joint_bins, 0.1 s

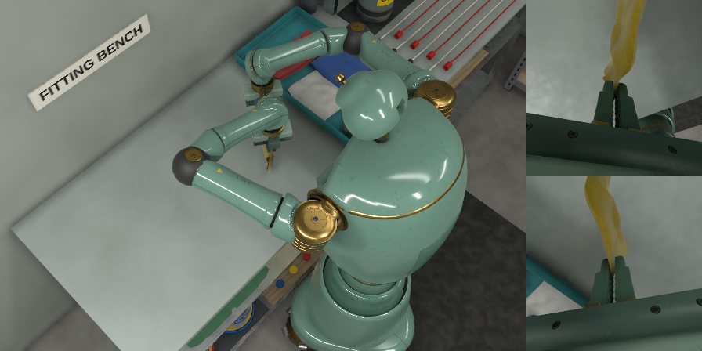R joints 95 17 -86 87 128 -110 -39, 524 -35 931, -13 7 -99, 58 81 -2, 5. L joints 109 22 -104 119 113 -87 86, 429 35 930, 6 -8 -100, -58 -81 3, 5. Torso joints 287. Base. Camera -161 704 2330, 34 -36 -87, -72 -69 1

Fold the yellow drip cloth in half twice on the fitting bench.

129 130 127 132 127 131 137 16 127 131 130 128 129 127 116 17 128 128 128 128
